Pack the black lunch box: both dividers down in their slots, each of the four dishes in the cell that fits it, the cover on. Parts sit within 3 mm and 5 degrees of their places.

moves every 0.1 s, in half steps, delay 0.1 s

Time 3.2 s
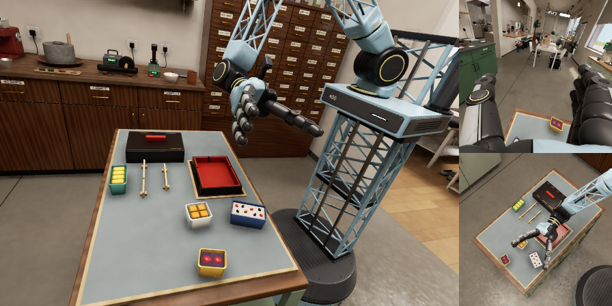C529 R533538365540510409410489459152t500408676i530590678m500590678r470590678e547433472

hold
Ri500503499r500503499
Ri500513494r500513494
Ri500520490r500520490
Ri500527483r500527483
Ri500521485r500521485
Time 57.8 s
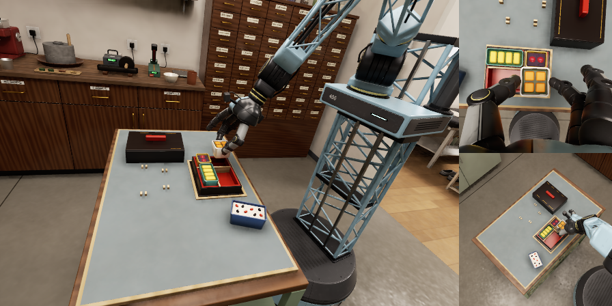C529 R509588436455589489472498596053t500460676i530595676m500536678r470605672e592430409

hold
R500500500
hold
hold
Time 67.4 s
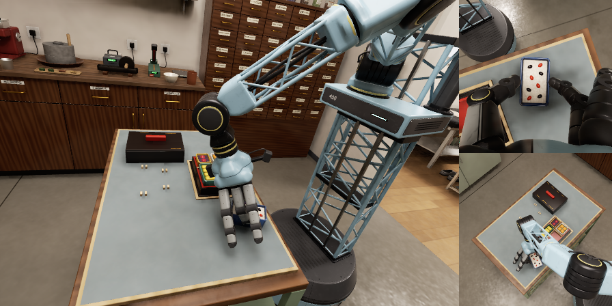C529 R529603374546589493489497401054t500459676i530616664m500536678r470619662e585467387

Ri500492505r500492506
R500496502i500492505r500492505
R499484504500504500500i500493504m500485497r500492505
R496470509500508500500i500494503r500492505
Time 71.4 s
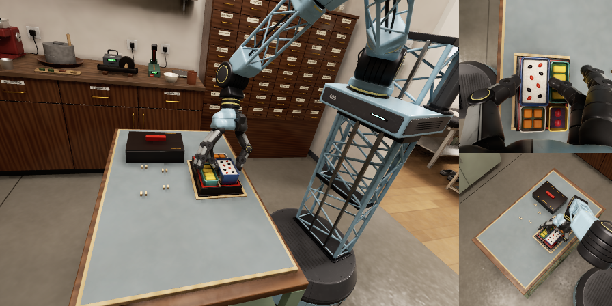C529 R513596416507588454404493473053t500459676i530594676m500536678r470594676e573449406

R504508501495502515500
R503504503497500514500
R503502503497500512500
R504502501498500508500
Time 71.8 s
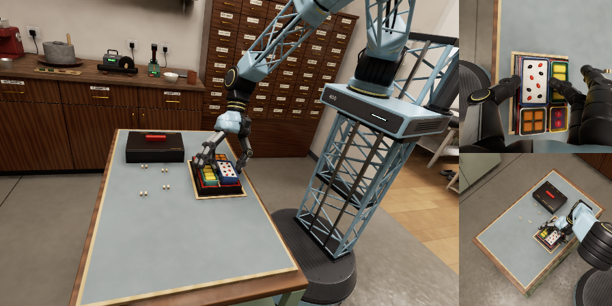C529 R513598416497587451405482474053t500459676i530594676m500536678r470594676e574449406

R502502500499500504500
hold
hold
hold
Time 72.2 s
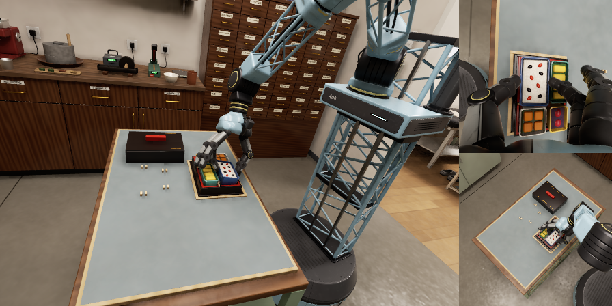C529 R514599416494587450406479474053t500459676i530594676m500536678r470594676e574449406

Rt500505499m500492498
Rt500499500m500499500
Rm500501500
hold
Rt500499500m500501500
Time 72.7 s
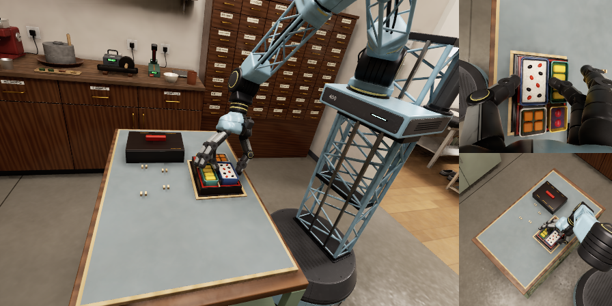C529 R514599416494587450406479474056t500458676i530594676m500537678r470594676e574449406

Rt500498500i500504498m500503500r500504498
Rt500496500m500505500
Rt500497500i500505498r500505498
Rt500499500i500515492r500514492
Ri500519489r500516490
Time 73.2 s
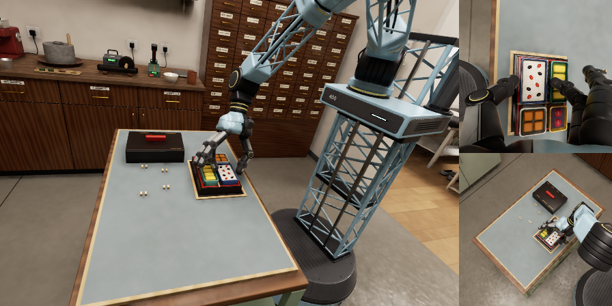C529 R514598416494587450406479474063t500455676i530598674m500541678r470598675e574448406

Ri500519488r500516489
Ri500513490r500513491
Ri500508494r500509493
Rr500507494
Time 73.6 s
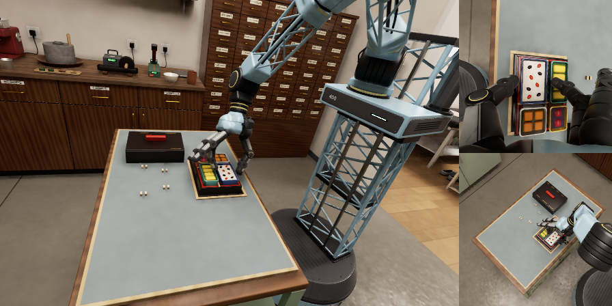C529 R514598416494587450406479474064t500455676i530620661m500542678r470617663e574448406

Ri500503498
R500492500
R500478500
R497468503500502500500r500501500
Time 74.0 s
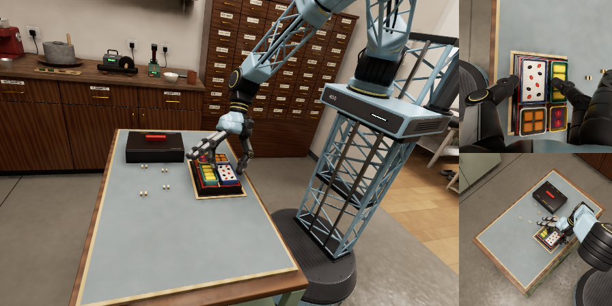C529 R514598416494587450406479474064t500455676i530624657m500542678r470624657e574448406

R490470506500508500500i500502498
R479476512498516498500t500504500i500502498m500497500e502486509
R466480517497522495500t500507500m500493500e494492509
R456482523497530495500t500510500m500490500
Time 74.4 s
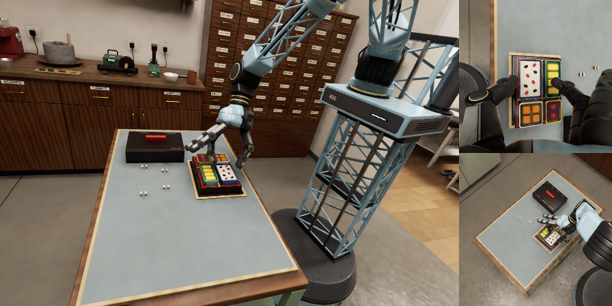C529 R512592418492586450404479480063t500456676i530623659m500541678r470625657e576443408

R449486528497534495500t500511500m500489500
R447488527497538497500t500501500i500502498m500498500
R447490527497538497500t500505499i500501499m500493498r500499501
R447490527497538497500t500503500i500502498m500498500r500500499e490502510
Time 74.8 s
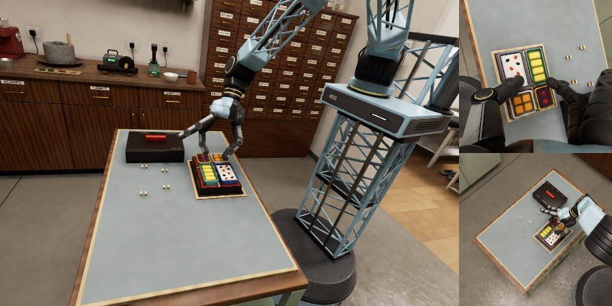C529 R501589423483586451402483504042t500465676i530622659m500531678r470625657e573442411

R447492527497538497500t500505500i500503497m500496500e488504508
R446494529497538497500t500504500r500501499e488504510
R447492527495538497500t500503499i500502498m500495499r500502498e488502510
R447494527494538499500t500501500i500503497m500500501r500504496
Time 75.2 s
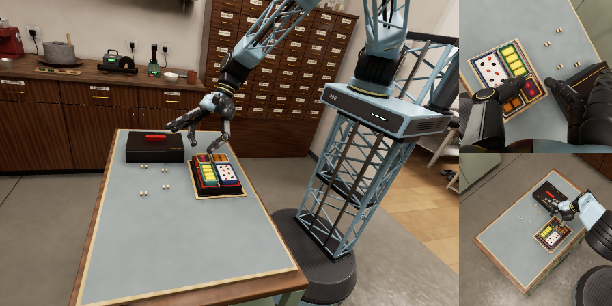C529 R490587429473585455406486531035t500469676i530621660m500527678r470621661e570443414

R447496527496538499500t500502500m500498500
R447496527496538499500t500505499i500502498m500493498r500502499
R447496527494538499500t500501500i500503497m500501500r500505496
R447498527494538499500
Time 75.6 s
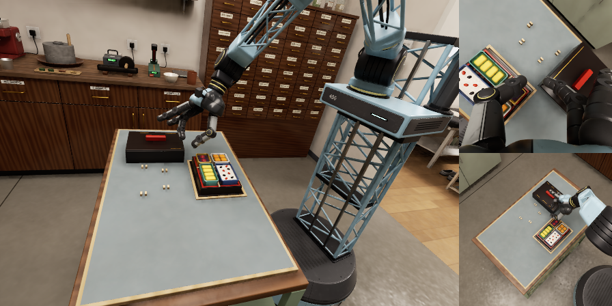C529 R478586435462584461418490557029t500472675i530620661m500524677r470620661e567443416

R445498527494538501500i500503497
R447498525496538501500e492512498
R447500527496540501500i500503497
R447502527496540501500i500503497
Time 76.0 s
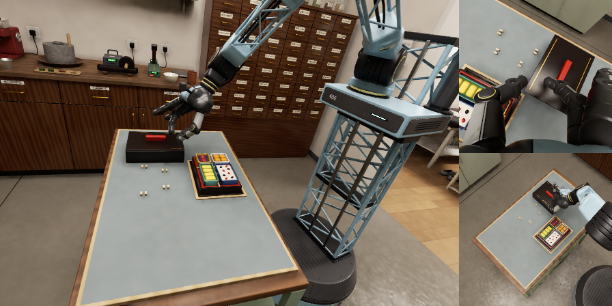C529 R466586441453583469437494577032t500472675i530618663m500527678r470625657e564445418

R445504527495538503500
R449506526495536503500
R454510521495532503500i500506495
R464512517498526502500i500506495
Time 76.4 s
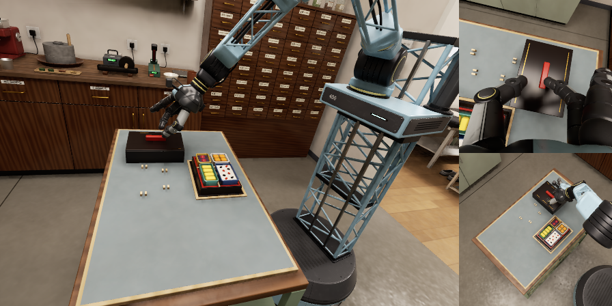C529 R455587446446581480461497592032t500472675i530616665m500527678r470625657e561448419

R475514513498518502500
R488512508500510502500i500505496
R496506501i500505496
Ri500505496
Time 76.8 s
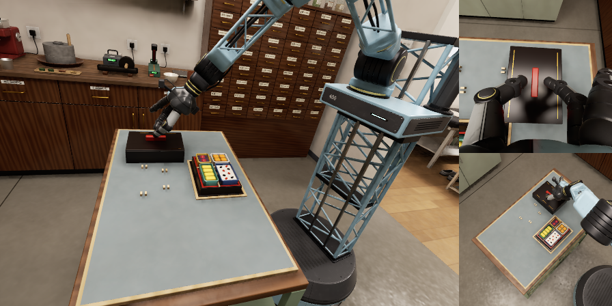C529 R449590450443581486474499597032t500472675i530619662m500527678r470625657e558451420

Ri500504496
R500500502
Ri500503497
Ri500505496
